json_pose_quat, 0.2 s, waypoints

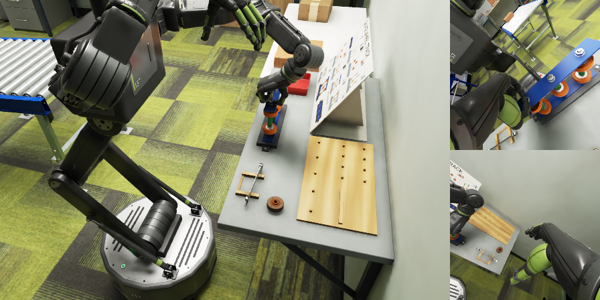R 406 -135 1281, 0 0 -100, 100 0 0, 96, tips 15 -12 123, 21 106 124, 4 106 125, -13 107 122, -28 104 102. L 457 128 942, 1 -1 -100, 99 -15 1, 2, tips 19 -34 106, 19 -57 107, 7 -45 62, -10 -43 56, -22 -42 51. Base. Camera 594 -816 1599, -22 71 -67, 96 27 -3
{"right": {"position": [0.406, -0.135, 1.281], "rotation": [0.001, -0.708, -0.707, 0.001], "gripper": 0.096, "thumb": [0.015, -0.012, 0.123], "index": [0.021, 0.106, 0.124], "middle": [0.004, 0.106, 0.125], "ring": [-0.013, 0.107, 0.122], "little": [-0.028, 0.104, 0.102]}, "left": {"position": [0.457, 0.128, 0.942], "rotation": [0.007, 0.758, 0.653, -0.002], "gripper": 0.002, "thumb": [0.019, -0.034, 0.106], "index": [0.019, -0.057, 0.107], "middle": [0.007, -0.045, 0.062], "ring": [-0.010, -0.043, 0.056], "little": [-0.022, -0.042, 0.051]}, "base": [0.000, 0.000, 0.000]}

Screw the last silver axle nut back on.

{"right": {"position": [0.405, -0.136, 1.281]}, "left": {"position": [0.455, 0.127, 0.943], "rotation": [-0.002, 0.832, 0.555, -0.001], "gripper": 0.000, "thumb": [0.019, -0.035, 0.106], "index": [0.019, -0.056, 0.107], "middle": [0.007, -0.044, 0.063]}}
